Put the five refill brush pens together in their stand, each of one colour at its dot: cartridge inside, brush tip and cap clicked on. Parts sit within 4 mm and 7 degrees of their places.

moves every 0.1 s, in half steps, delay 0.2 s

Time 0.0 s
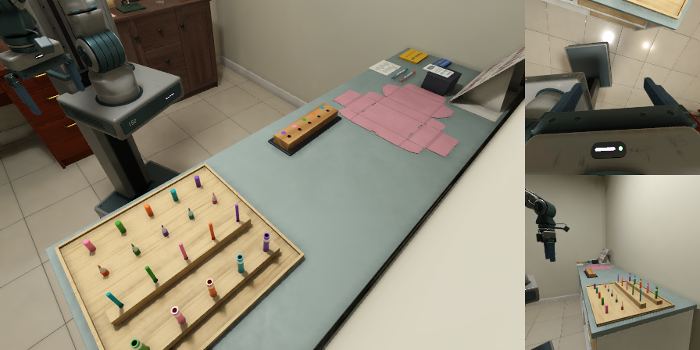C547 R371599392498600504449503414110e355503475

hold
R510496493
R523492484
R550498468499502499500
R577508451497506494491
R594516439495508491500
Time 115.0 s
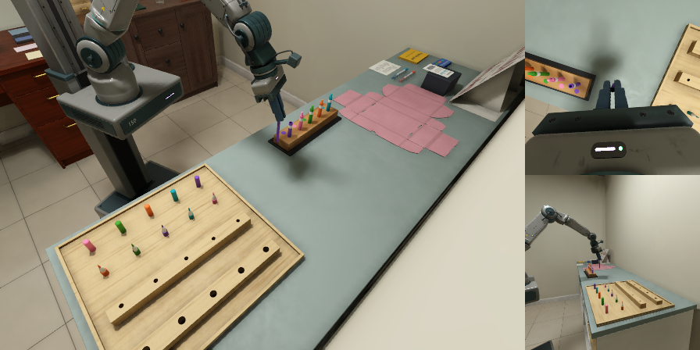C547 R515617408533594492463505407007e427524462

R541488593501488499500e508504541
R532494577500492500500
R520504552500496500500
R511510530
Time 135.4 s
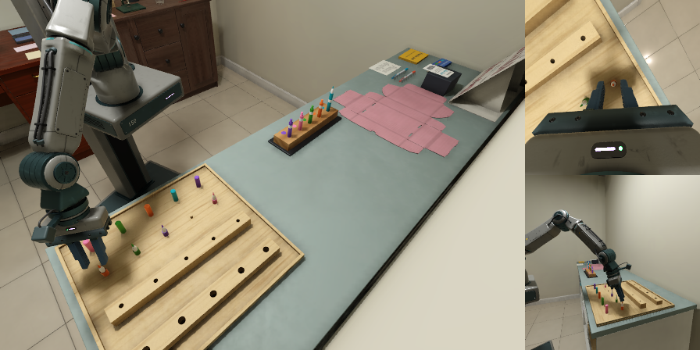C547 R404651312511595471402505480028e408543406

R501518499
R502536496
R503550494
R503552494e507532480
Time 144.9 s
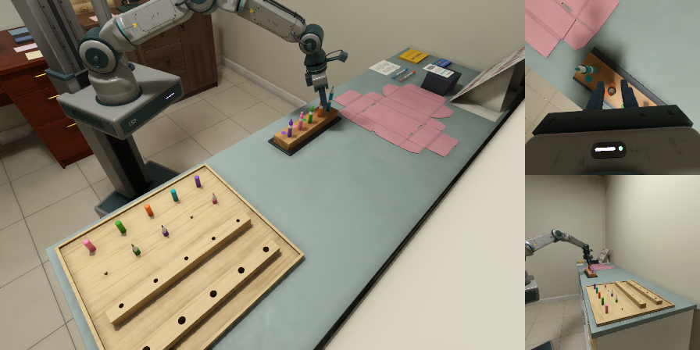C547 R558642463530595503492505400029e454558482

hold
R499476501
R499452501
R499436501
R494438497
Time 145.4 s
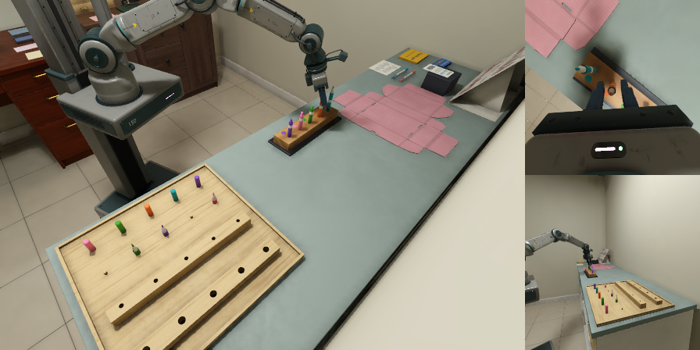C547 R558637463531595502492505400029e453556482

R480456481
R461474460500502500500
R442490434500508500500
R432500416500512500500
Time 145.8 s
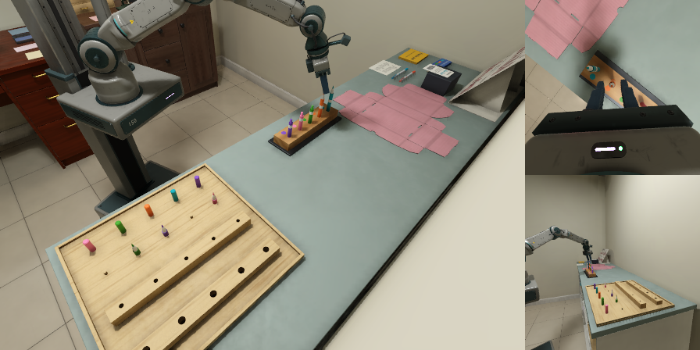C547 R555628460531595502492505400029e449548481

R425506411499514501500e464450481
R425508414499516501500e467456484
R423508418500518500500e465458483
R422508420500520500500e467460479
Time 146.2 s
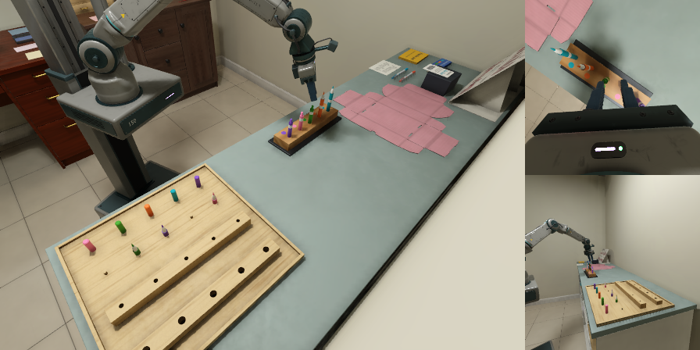C547 R540628443531595499483505402029e441537476

R420510418500522500500
R423514416499524501500
R421512415500524503500
R420510418501524501500
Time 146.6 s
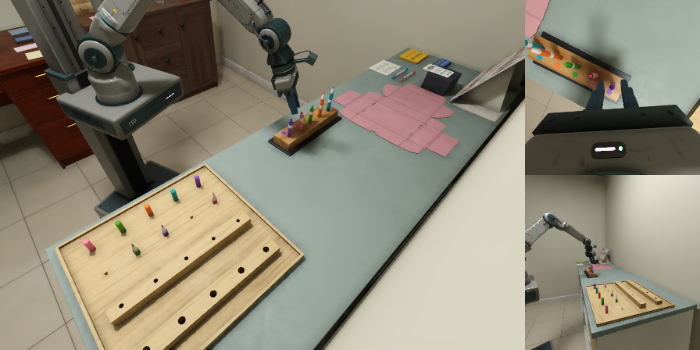C547 R521630424531595494466505406029e435529471

R422508420500524500500
R423510418500526500500
R423510416499526501500
R421510413499526501500e487494474
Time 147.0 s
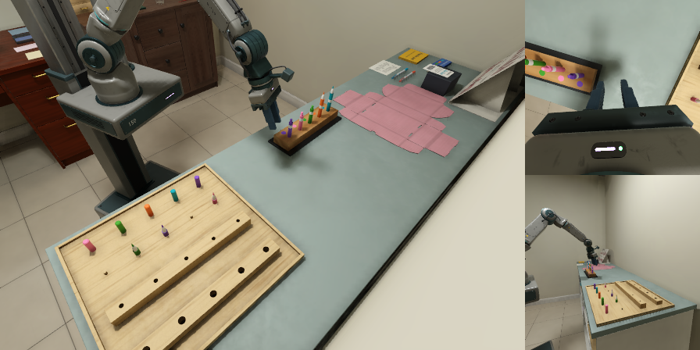C547 R503632407529595489450505414029e429525465

R421512415500526500500e489496473
R423510416500526500500
R423510416500526500500
R423512416500526500500
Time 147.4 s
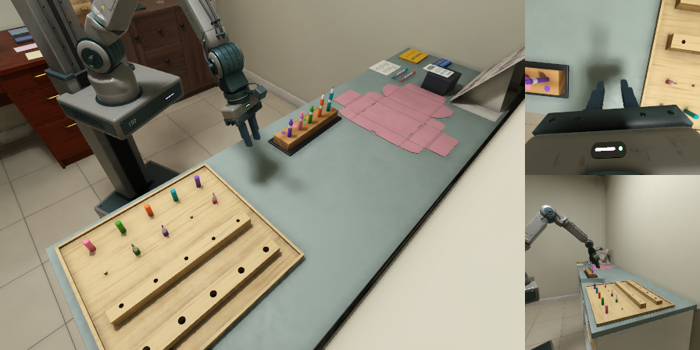C547 R488634392527595484436505423029e426523459

R425508414500526500500
R425506417500526500500
R423508418500524500500
R422512420501524501500
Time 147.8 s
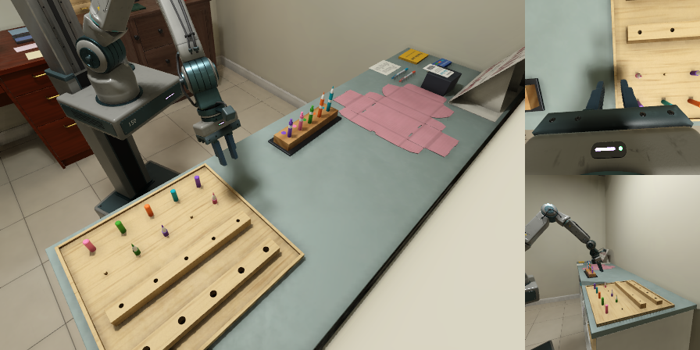C547 R469636372523595479421505439029e423523450

R420514418500524503500
R420514418499522501500e494516454
R419512414499520499500e491518449
R421508410500518500500e490520444
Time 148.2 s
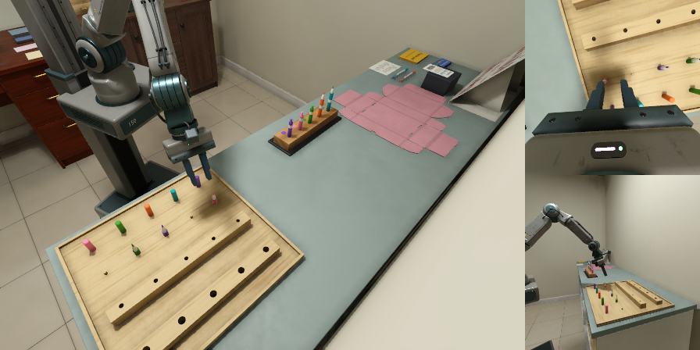C547 R451639356518595475412505453029e422526441

R422506414500518500500
R422506420500516500500
R421512425500512500500
R426522430499510501500
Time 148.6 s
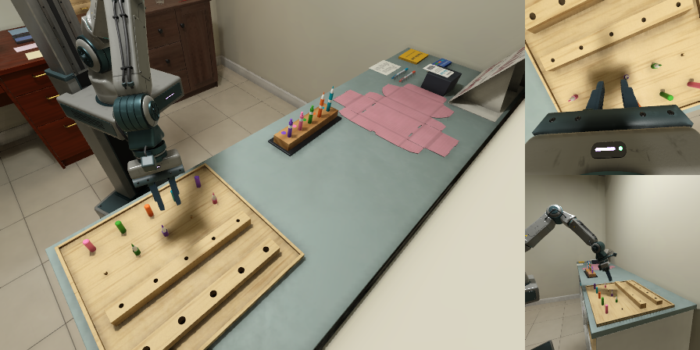C547 R436641341515595474407505464029e418530429

R436530439
R451530450
R470528470
R486526488
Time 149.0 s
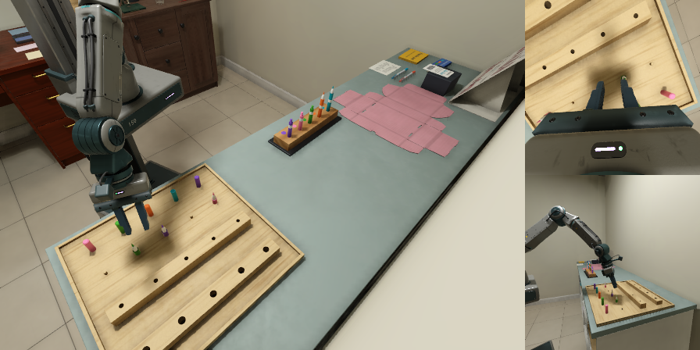C547 R420646326513595473405504469029e413535417

R497516497
hold
hold
hold
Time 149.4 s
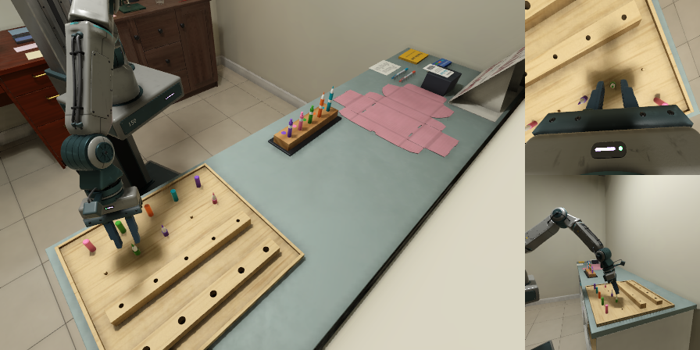C547 R419650324513595472405504469029e412538414

R500520503
R500540506
R498552504
R499550501e502526479
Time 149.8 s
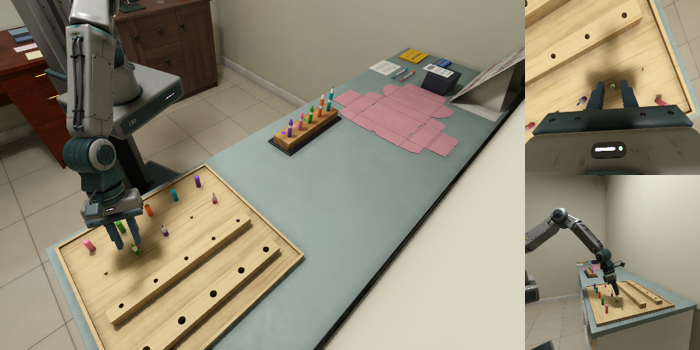C547 R419654324513595472405504469029e412539412

R499544501e504524480
R501534501e501518486
R501518501e500510492
hold
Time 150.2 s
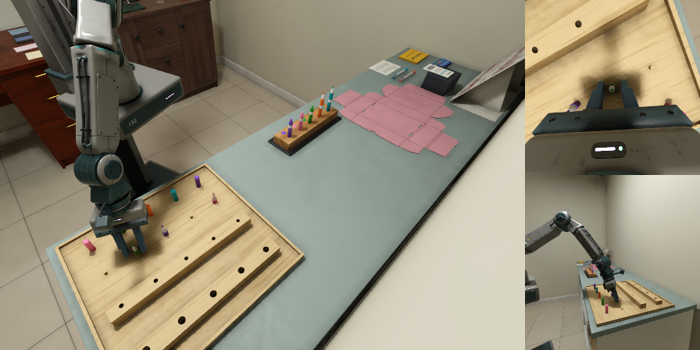C547 R418663325513595472405504469029e413544409

hold
R500500500
R500500500500500500471
hold
hold
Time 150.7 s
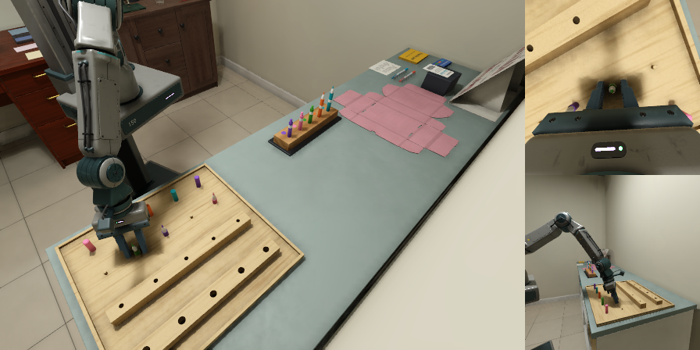C547 R419664325513595472405504469013e413544408

hold
R500490500
R501474501
R501472501
R501484501
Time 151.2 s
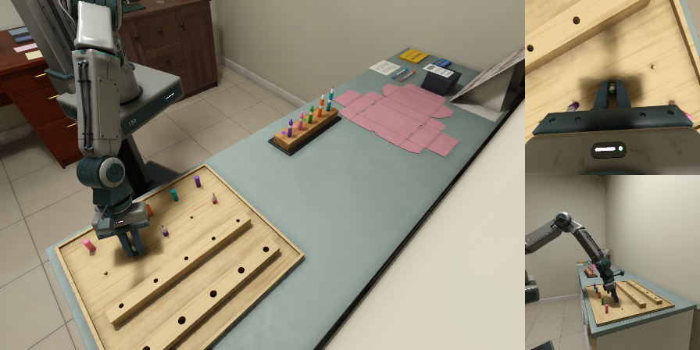C547 R419662325513595472405504469013e413543409

hold
hold
R507480507
R516458518
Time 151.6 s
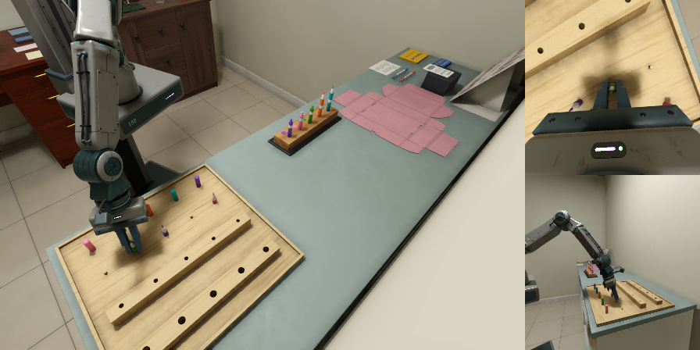C547 R419660325513595472405504469013e413542410

R536444537500496500500
R558444555500492500500
R572454570500490500500
R578464580500486500500
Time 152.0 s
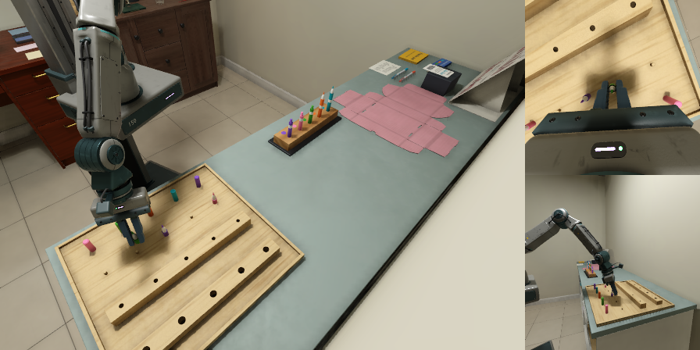C547 R424651330514595472406505467013e416535420

R578476580500482500500
R577484579501480499500
R577490582503480500500e519482553
R575488586501478501500e519484556
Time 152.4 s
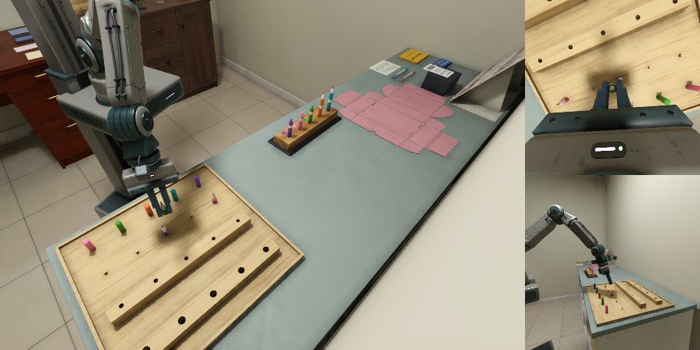C547 R441644346517595474410504457013e419528432

R575488589500476500500e512484554
R572488586500474500500
R574486581500474500500
R577484582500474500500
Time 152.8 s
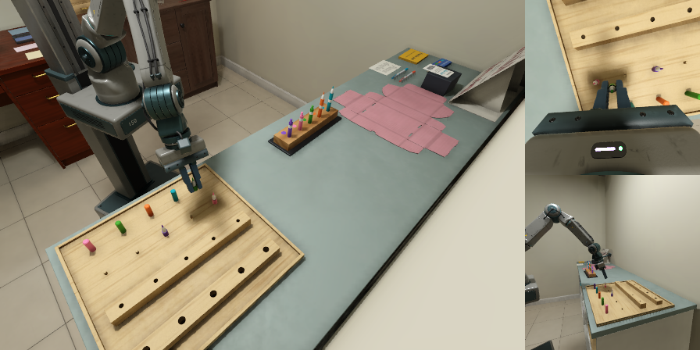C547 R457642363521595478418505443013e422525444

R579486585501474499500
R581488583501472499500
R582490585500472500500
R581490583500472500500
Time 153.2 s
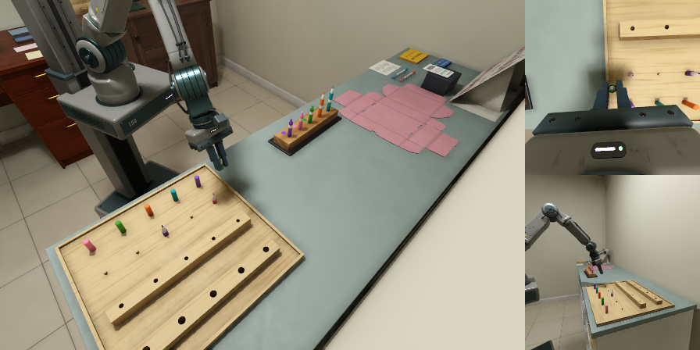C547 R475639380525595482431505428013e424523452

R581488583500472500500
R578490580500474500500e521508535
R578490583500474500500e522512536
R579492587501474499500e522514534
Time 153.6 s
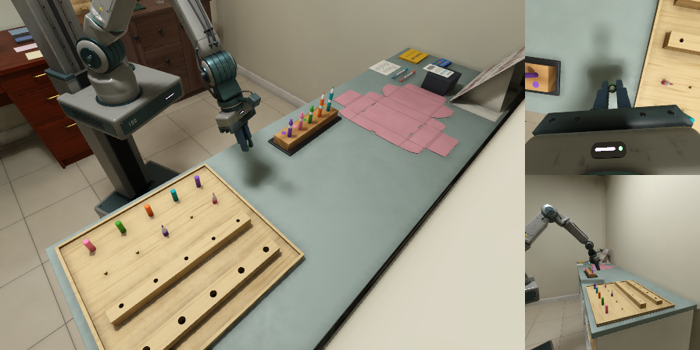C547 R493637397528595488447505415013e427524460

R578490589501474499500
R577488587500476500500
R578488589500478500500
R579486587500480500500
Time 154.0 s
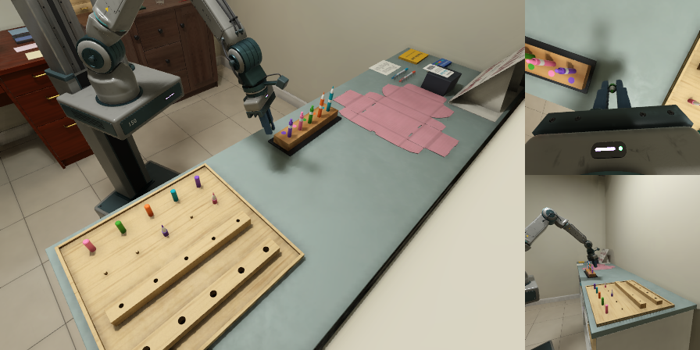C547 R510634415530595494464505407013e432527467

R579486585499480499500
R578486580500482497500
R575492580501484499500
R573496577500486500500
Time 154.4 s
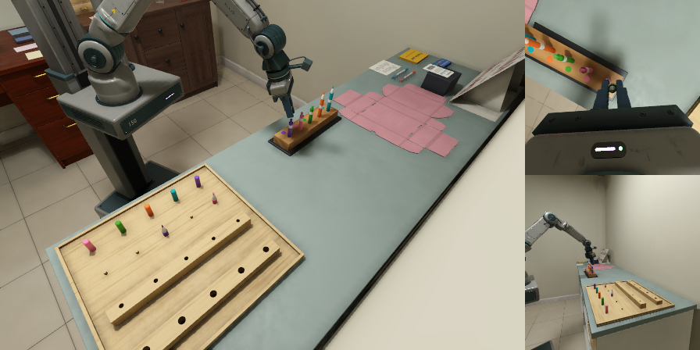C547 R530631435531595498480504402013e438533473

R566506570500492500500
R555512555
R535518533
R518520516
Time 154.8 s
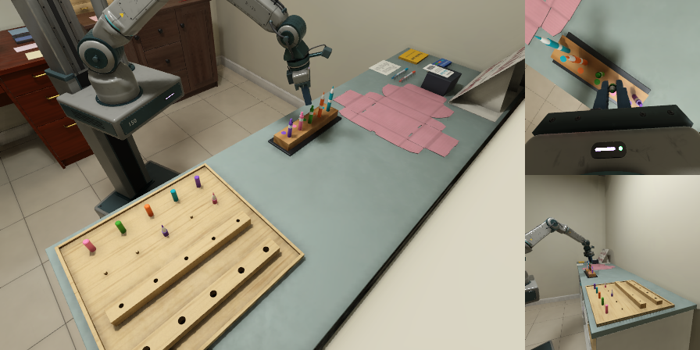C547 R544632450530595500486505401013e445542479

R505514506
hold
hold
hold
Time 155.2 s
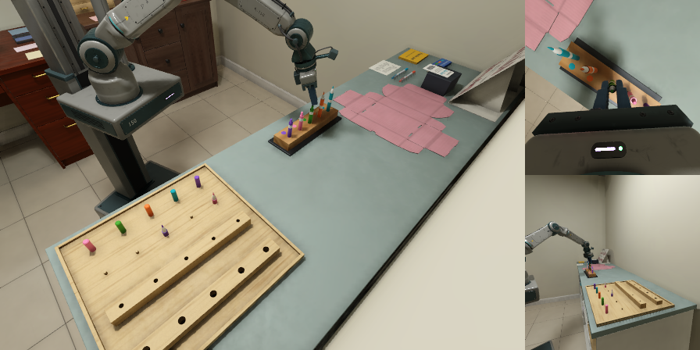C547 R547635452531595500486505401013e447545479

R499510501
R497518503
R497522503
R500516500e504508507
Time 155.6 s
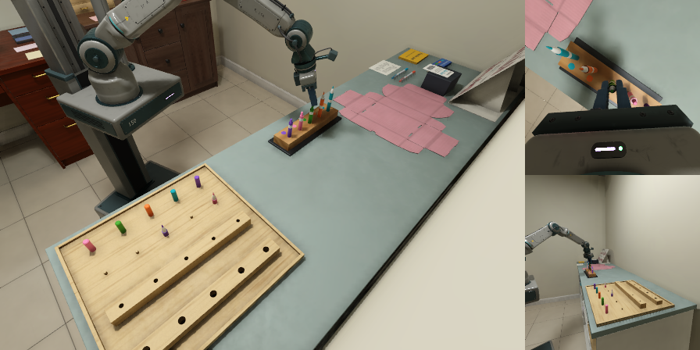C547 R546637452531595500486505401013e448545479

hold
R500502500
hold
hold
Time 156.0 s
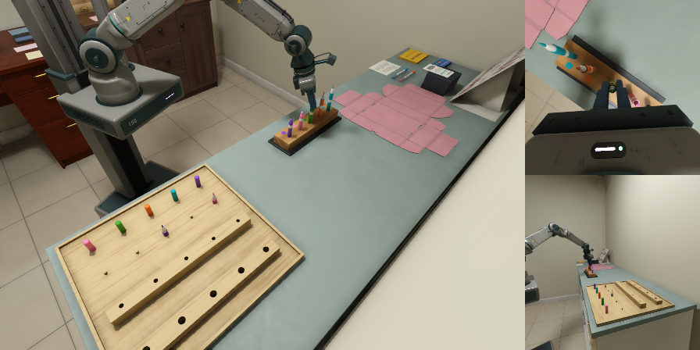C547 R546639452531595500486505401013e448546480

R500506500
R500512500
R500516500
R500516500
R497514500
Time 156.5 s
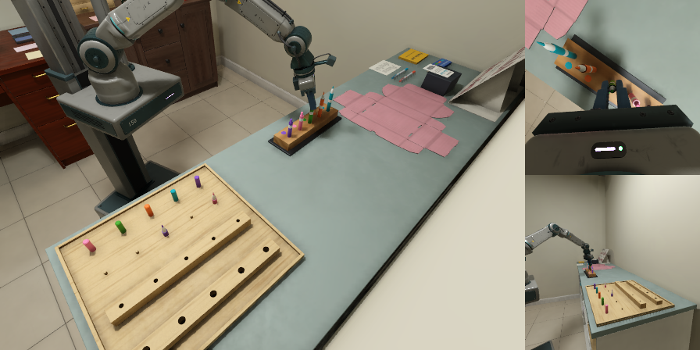C547 R546641452531595500486505401013e449547480

R500510500
R500502500
R499494501
R499492501
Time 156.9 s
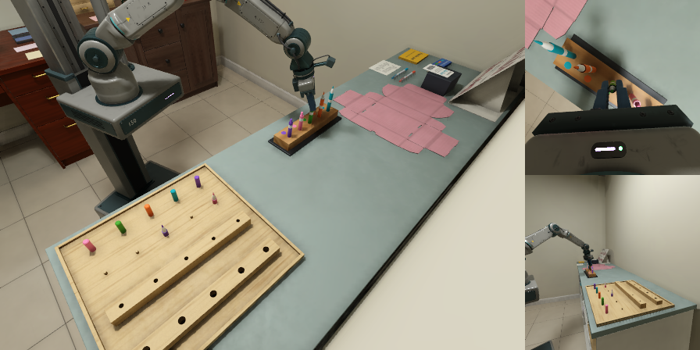C547 R546641452531595500486505401013e449547480

hold
hold
hold
R500504500
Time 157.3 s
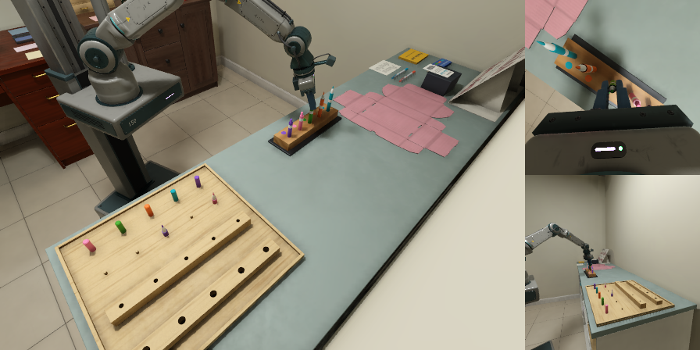C547 R546640453531595500486505401013e448547480

R500508500
hold
R500502500500500500516
hold
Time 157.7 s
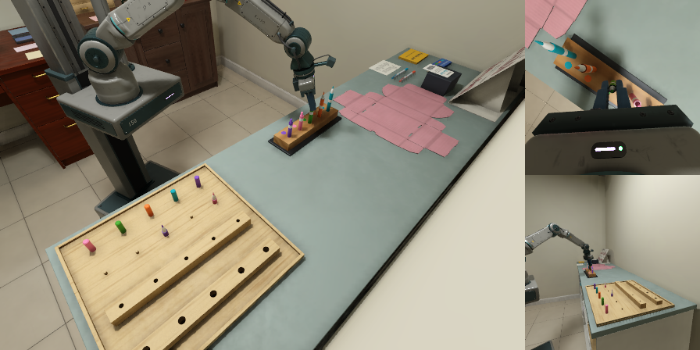C547 R546641453531595500486505401013e449547480

hold
hold
hold
hold
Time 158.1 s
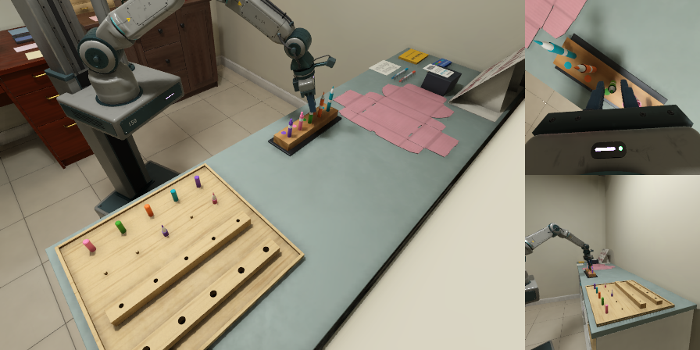C547 R546641453531595500486505401029e449547480

R500476500
R500454500
R499438501
R494440497
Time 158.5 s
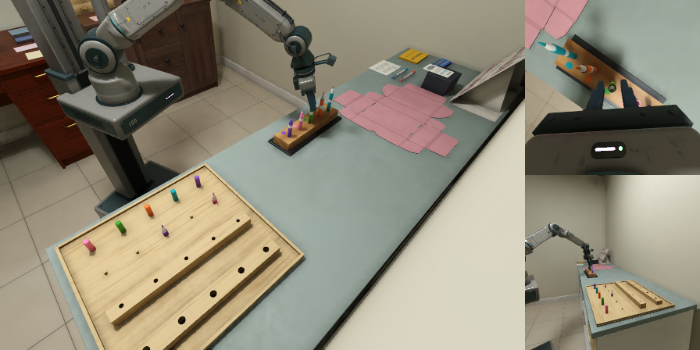C547 R546637453531595500486505401029e448545480

R483454481500502500500
R467474460500504500500
R446494435500508500500
R433506420500514500500
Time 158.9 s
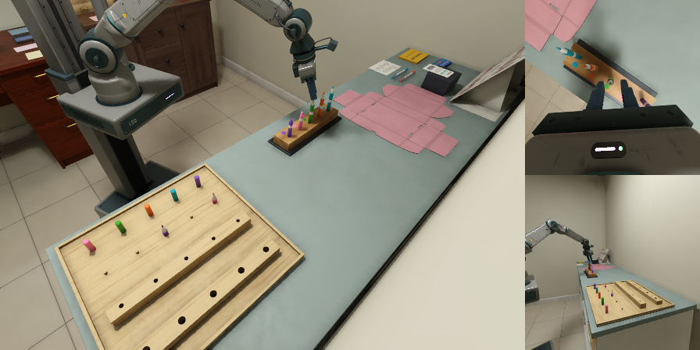C547 R543627449531595500484505401029e443539479

R429512413500518500500e471466477
R428516414500520500500e476472479
R429516416500522500500
R429516416500522500500
